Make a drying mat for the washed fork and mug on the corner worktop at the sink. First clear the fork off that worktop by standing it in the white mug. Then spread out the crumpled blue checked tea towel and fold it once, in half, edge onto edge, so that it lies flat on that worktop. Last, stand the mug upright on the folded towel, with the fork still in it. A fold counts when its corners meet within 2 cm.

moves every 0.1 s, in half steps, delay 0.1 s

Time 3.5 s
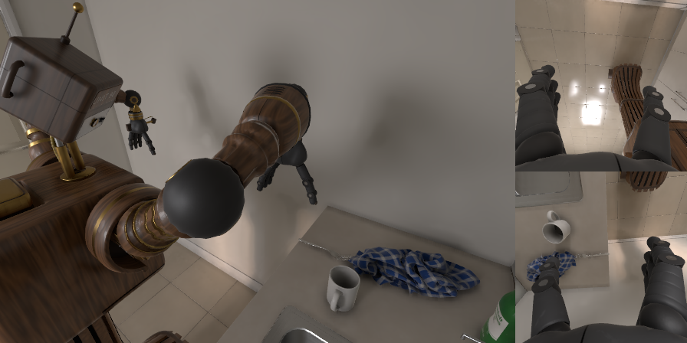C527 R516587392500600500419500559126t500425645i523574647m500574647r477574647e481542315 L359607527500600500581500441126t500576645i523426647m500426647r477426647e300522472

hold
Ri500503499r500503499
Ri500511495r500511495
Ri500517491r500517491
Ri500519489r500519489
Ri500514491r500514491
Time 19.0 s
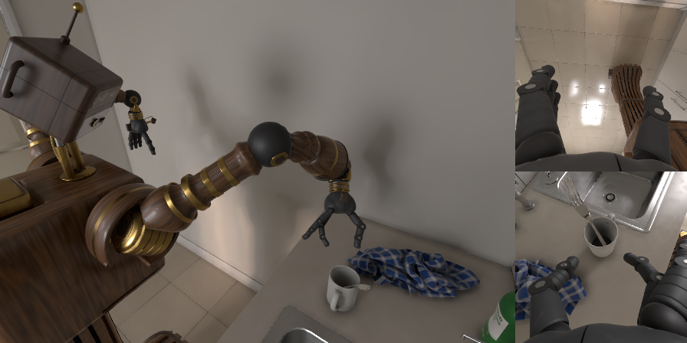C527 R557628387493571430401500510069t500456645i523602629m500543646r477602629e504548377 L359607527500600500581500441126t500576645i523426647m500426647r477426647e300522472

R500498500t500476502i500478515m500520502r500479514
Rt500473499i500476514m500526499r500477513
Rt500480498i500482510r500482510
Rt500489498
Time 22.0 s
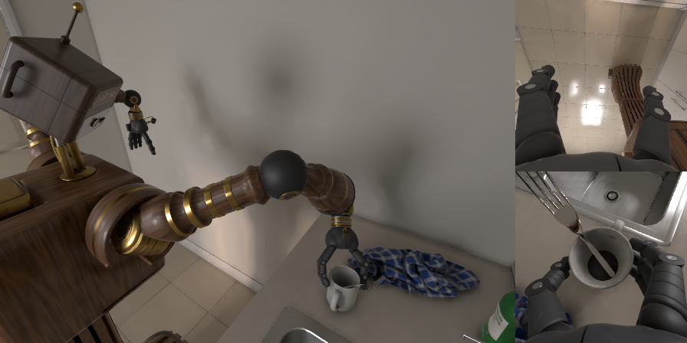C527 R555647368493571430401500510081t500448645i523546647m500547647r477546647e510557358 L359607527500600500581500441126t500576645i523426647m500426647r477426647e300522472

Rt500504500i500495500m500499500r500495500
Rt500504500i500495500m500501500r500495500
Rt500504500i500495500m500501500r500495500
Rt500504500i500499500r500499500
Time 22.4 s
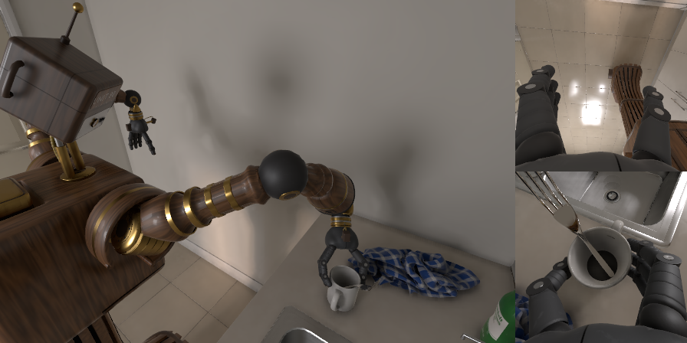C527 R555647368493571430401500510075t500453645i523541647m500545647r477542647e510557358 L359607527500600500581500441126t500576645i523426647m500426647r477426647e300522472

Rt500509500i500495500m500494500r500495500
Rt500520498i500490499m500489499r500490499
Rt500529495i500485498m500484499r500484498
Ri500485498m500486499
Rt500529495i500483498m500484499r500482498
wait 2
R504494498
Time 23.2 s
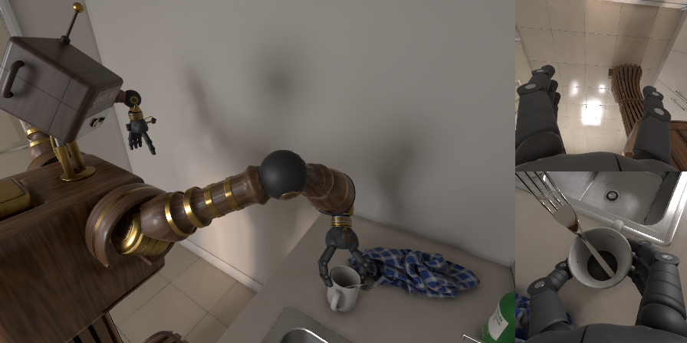C527 R555647368493571430401500510071t500455645i523540647m500543647r477541647e510557358 L359607527500600500581500441126t500576645i523426647m500426647r477426647e300522472

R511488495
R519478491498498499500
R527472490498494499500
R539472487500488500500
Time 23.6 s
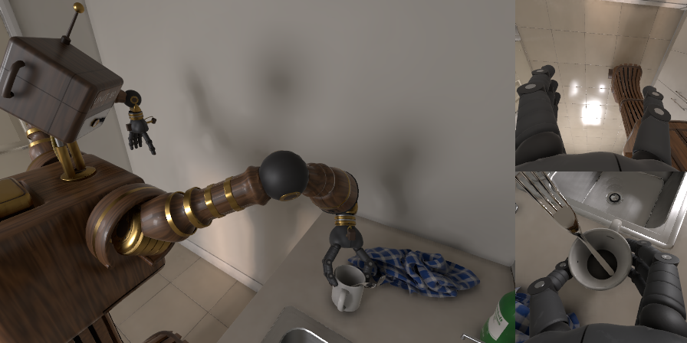C527 R559643367494571429400500508071t500455645i523539647m500543647r477540647e509557357 L359607527500600500581500441126t500576645i523426647m500426647r477426647e300522472

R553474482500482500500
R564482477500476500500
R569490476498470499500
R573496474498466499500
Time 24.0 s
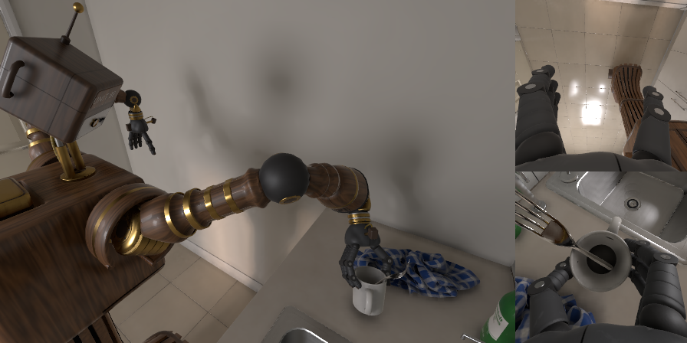C527 R573640362506571430400499490071t500455645i523538647m500543647r477539647e510559356 L359607527500600500581500441126t500576645i523426647m500426647r477426647e299522472

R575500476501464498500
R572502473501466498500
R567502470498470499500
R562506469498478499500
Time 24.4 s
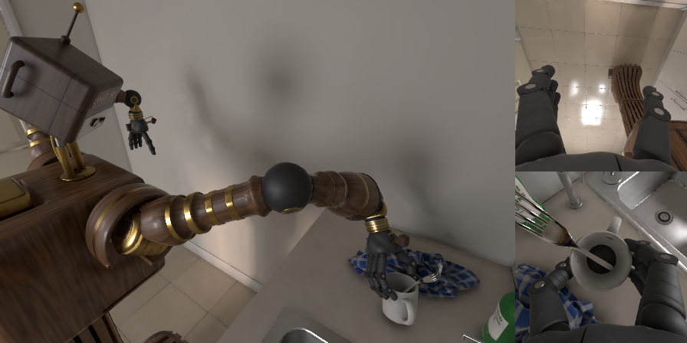C527 R590641356524571434406499466071t500455645i523538647m500543647r477539647e511563352 L359607527500600500581500441126t500576645i523426647m500426647r477426647e300522472

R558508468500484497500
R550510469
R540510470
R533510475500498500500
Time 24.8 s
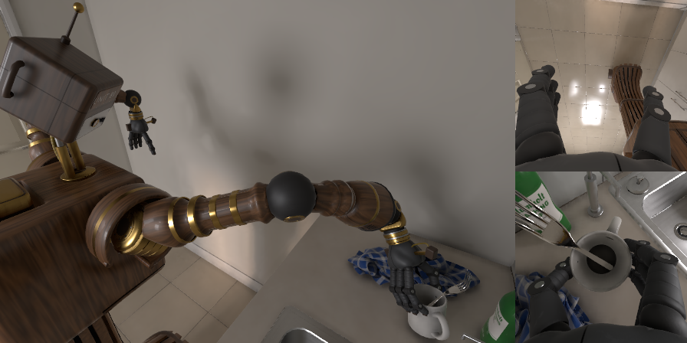C527 R601643348528571435408500460071t500455645i523538647m500543647r477539647e513568353 L359607527500600500581500441126t500576645i523426647m500426647r477426647e299522472

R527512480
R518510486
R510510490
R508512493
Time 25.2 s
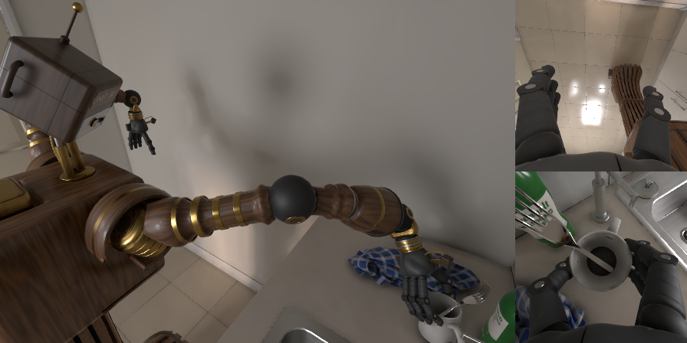C527 R605645345529571436409500459071t500455645i523539647m500543647r477539646e515571356 L359607527500600500581500441126t500576645i523426647m500426647r477426647e299522472

R508514493t500522497i500489498m500487499r500489499
Rt500507500i500496499m500496500r500496500
R504512498t500499500i500501500m500501500r500500501
Rt500498500i500502500m500502500r500501501
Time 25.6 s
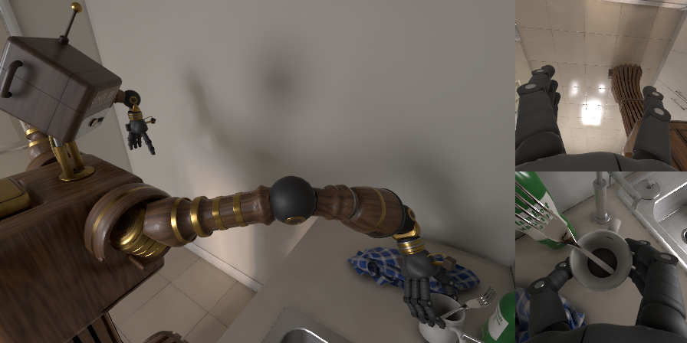C527 R606646345529571436409500459073t500454645i523540647m500545647r477541646e515572357 L359607527500600500581500441126t500576645i523426647m500426647r477426647e299522472

Rt500497500i500503500m500503500r500502500
Rt500496500i500503500m500504500r500503500
Rt500488500i500515499m500511500r500515500
Rt500490500i500516499m500509500
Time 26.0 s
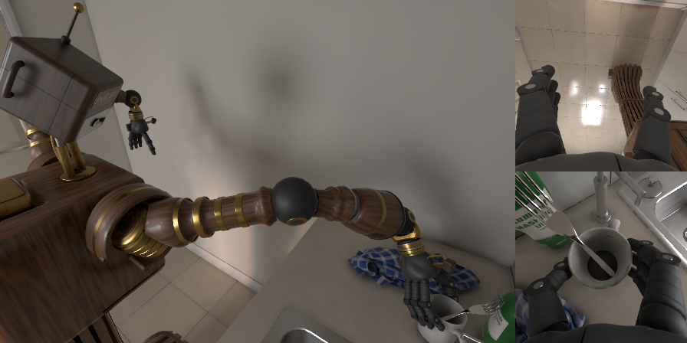C527 R607647345529571436409500459082t500449645i523545647m500549647r477546647e515572357 L359607527500600500581500441126t500576645i523426647m500426647r477426647e300522472

Rt500493500i500511499r500511500
hold
hold
Rr500500499
hold
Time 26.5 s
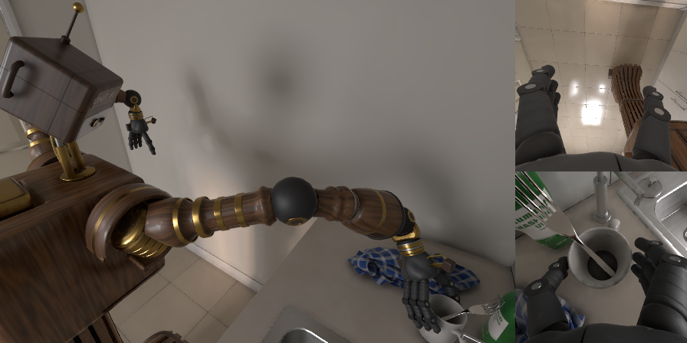C527 R606647345529571435409500459095t500443645i523556646m500556647r477556646e515572357 L359607527500600500581500441126t500576645i523426647m500426647r477426647e300522472

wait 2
R497492508r500500501
R493480517
R486466529
R480454540
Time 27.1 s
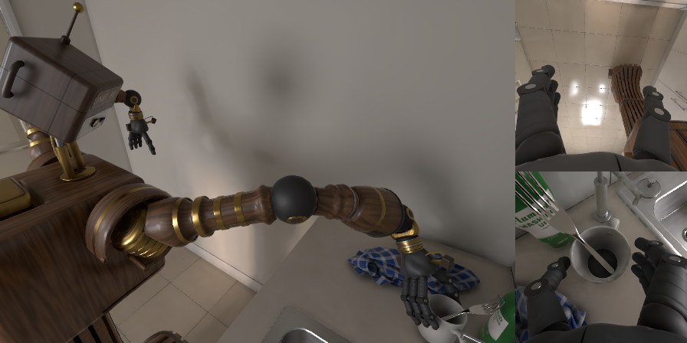C527 R605644347529571435409500459095t500443645i523556646m500556647r477556647e514569357 L359607527500600500581500441126t500576645i523426647m500426647r477426647e300522472

R478446551503496502500
R480446557506492505500t500504500i500495500m500496500r500497500
R485450558510484507500t500512500i500488500m500488500r500489500
R488456561512478511500m500489500
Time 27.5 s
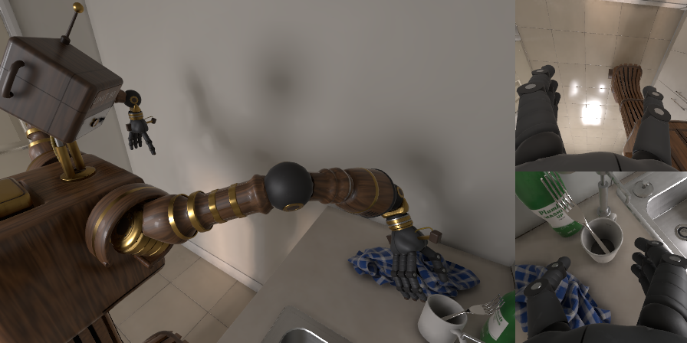C527 R601633359531573439411499454092t500444645i523554646m500554647r477555647e511560357 L359607527500600500581500441126t500576645i523426647m500426647r477426647e300522472

R485470561517474515500i500495500m500495500r500491500
R481484563518472516500i500496500m500497500
R477500562517472517500t500499500i500496500m500497500
R474514560517472517500t500496500i500498500m500498500
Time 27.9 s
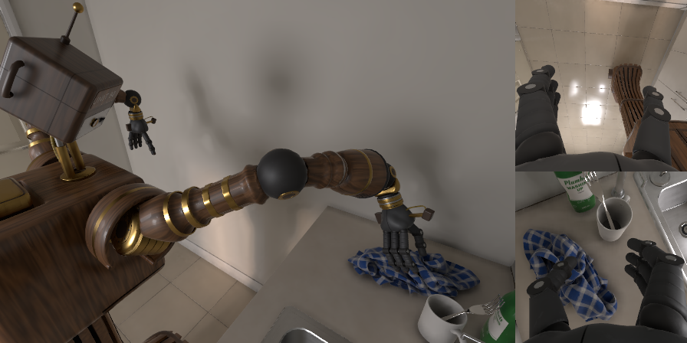C527 R597627374533583455422497437074t500453645i523545646m500545647r477545647e508554357 L359607527500600500581500441126t500576645i523426647m500426647r477426647e300522472

R471522560518472516500t500501500
R469524559518472516500t500509500i500495500m500495500r500494500
R469522556517472515500t500503500i500501500m500500499r500499500
R473520550516476512500t500506500i500497500m500497500r500497500
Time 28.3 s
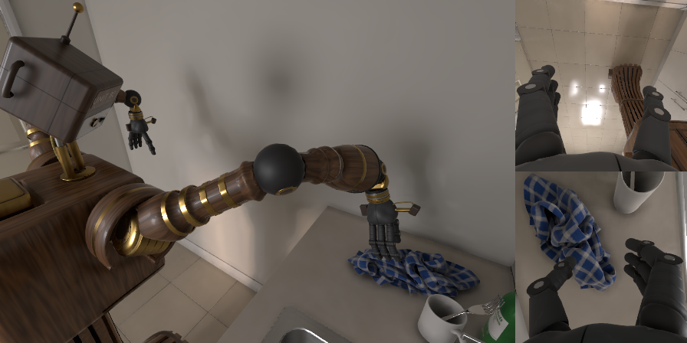C527 R591632388530592473438497421069t500455645i523542646m500542647r477542647e507553355 L359607527500600500581500441126t500576645i523426647m500426647r477426647e300522472

R480514537513482509500t500498500i500502500m500502500r500502500
R488508523508488506500i500502500
R495504511m500502500
hold
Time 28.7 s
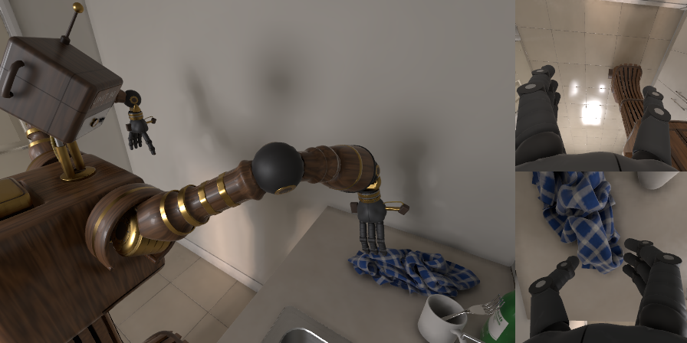C527 R587635395527595484449500414070t500455645i523543646m500543647r477543647e507552355 L359607527500600500581500441126t500576645i523426647m500426647r477426647e300522472

hold
R502506501t500496500i500504500m500504500r500505500
R508512503t500493500i500507500m500508500r500508500
R511522505m500507500
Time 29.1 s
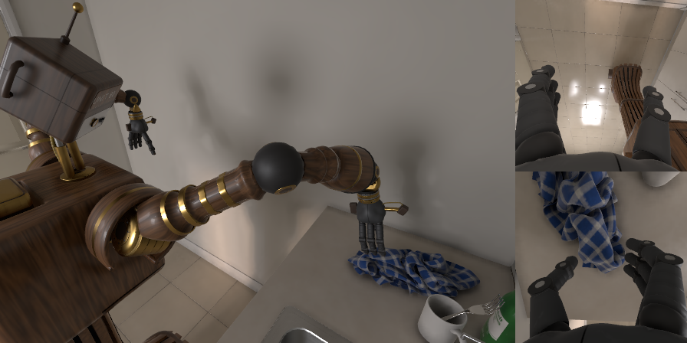C527 R588637396527595484448500414076t500452645i523547647m500546647r477547647e507553357 L359607527500600500581500441126t500576645i523426647m500426647r477426647e300522472

R515532506
R518540506
R519544501
R514542498
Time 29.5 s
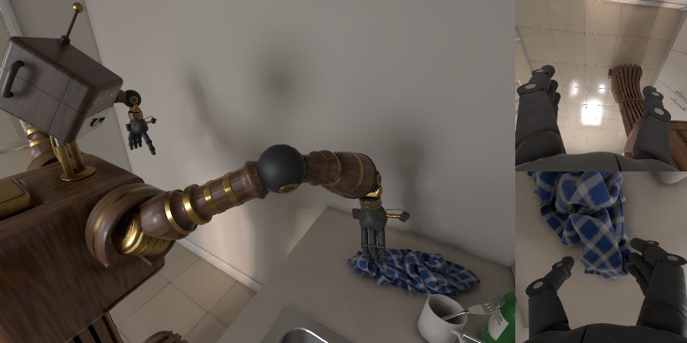C527 R591645397527595484448500414085t500448645i523550646m500551647r477551647e510557363 L359607527500600500581500441126t500576645i523426647m500426647r477426647e299522472

R511534498
R507522498
R505512496
R501506498
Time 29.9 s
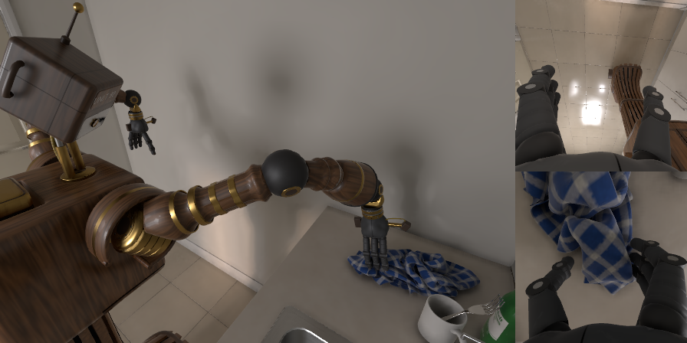C527 R593651396527595484448500414085t500448645i523550646m500551647r477551647e511560365 L359607527500600500581500441126t500576645i523426647m500426647r477426647e299522472

hold
hold
Rt500506500i500495500m500496500r500497500
Rt500507500m500495500r500496500
Ri500495500m500495500
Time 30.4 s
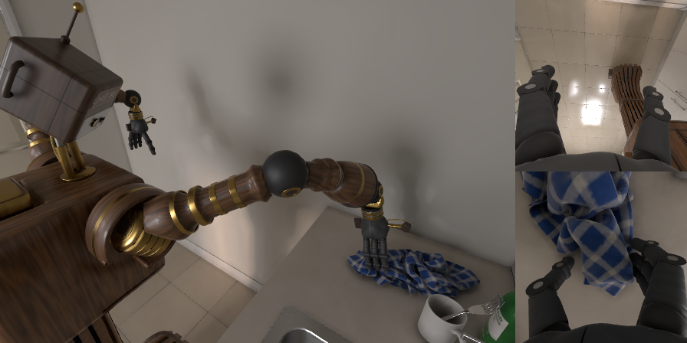C527 R593651396527595484449500414079t500451645i523547646m500548646r477549647e511560365 L359607527500600500581500441126t500576645i523426647m500426647r477426647e300522472

Rt500502500i500495500m500495500r500496500
Ri500495500m500495500r500496500
Ri500495500m500495500r500496500
Rt500502500i500495500m500495500r500496500
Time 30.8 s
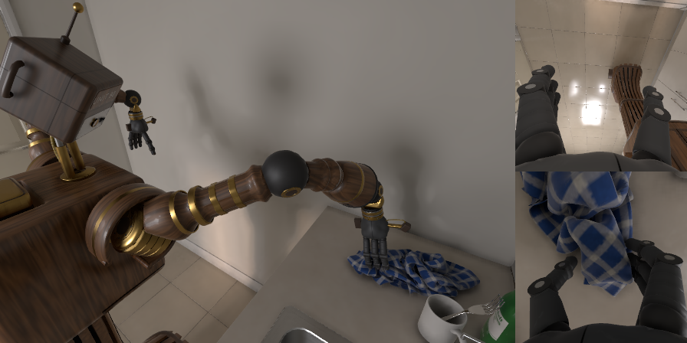C527 R593651396527595484449500414072t500453645i523542646m500543646r477545647e511560365 L359607527500600500581500441126t500576645i523426647m500426647r477426647e300522472

Rt500503500i500495500m500495500r500495500
Ri500495500m500495500
Rt500504500i500495500m500495500r500495500
Rt500504500i500495500m500495500r500495500
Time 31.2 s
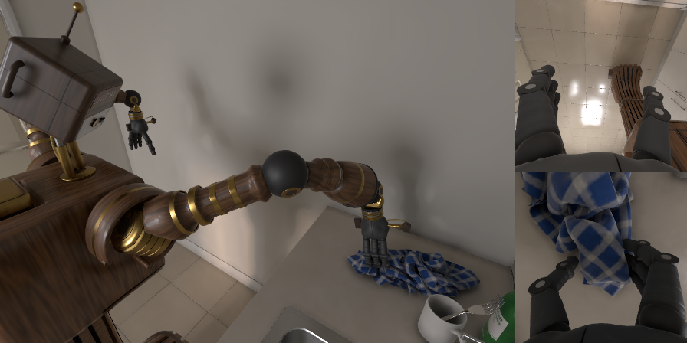C527 R593651396527595484449500414064t500456645i523537646m500537647r477541647e511560365 L359607527500600500581500441126t500576645i523426647m500426647r477426647e300522472

Rt500504500i500495500m500495500r500495500
Rt500505500i500495500m500495500r500495500
Rt500505500i500495500m500495500r500495500
Rt500505500i500495500m500495500r500495500
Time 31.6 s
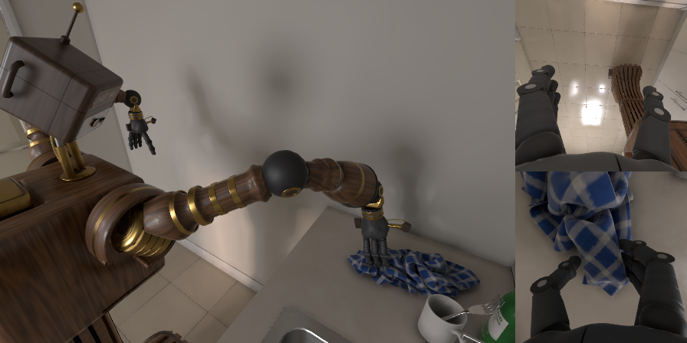C527 R593651396527595484449500414054t500461645i523531647m500532647r477535647e511560365 L359607527500600500581500441126t500576645i523426647m500426647r477426647e300522472

Rt500505500i500495500m500495500r500495500
Rt500505500i500495500m500495500r500494500
Rt500505500i500495500m500495500r500494500
Rt500506500i500495500m500495500r500494500
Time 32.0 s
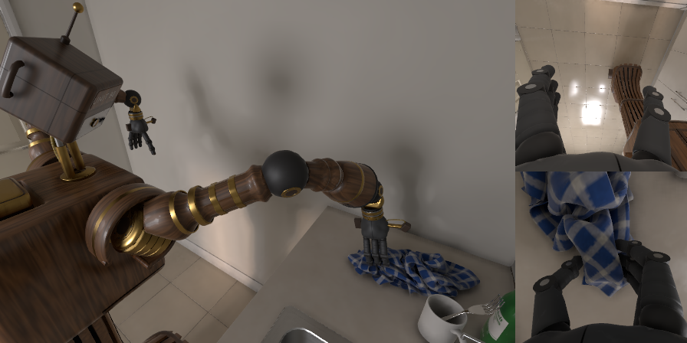C527 R593651396527595484449500414043t500466645i523526647m500526647r477529647e511560365 L359607527500600500581500441126t500576645i523426647m500426647r477426647e300522472

Rt500506500i500495500m500495500r500494500
Rt500506500i500495500m500495500r500494500
Rt500506499i500495500m500495500r500494499
Rt500506499i500495500m500495500r500494499
